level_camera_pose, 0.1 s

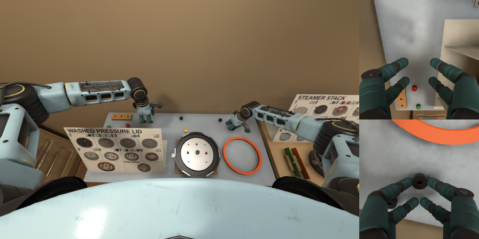R 345 710 354, -3 100 8, -94 0 -34, 21, tips 19 -17 130, 19 20 131, -19 9 127, -19 -8 127. L -171 573 339, 0 100 0, -3 0 -100, 34, tips 18 25 131, 19 -25 131, -19 -25 131, -19 25 131. Base. Head 0 60. Camera 729, 0 87 49, 100 0 0
R586678339497600508406500466021t500500500i500500500m500500500r500500500 L457643335500600500497500400034t500500500i500500500m500500500r500500500 B500500500 E500500

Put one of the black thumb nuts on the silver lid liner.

R586676338497600508406500466006t500509498i500485495m500497499r500503499 Lt500501500
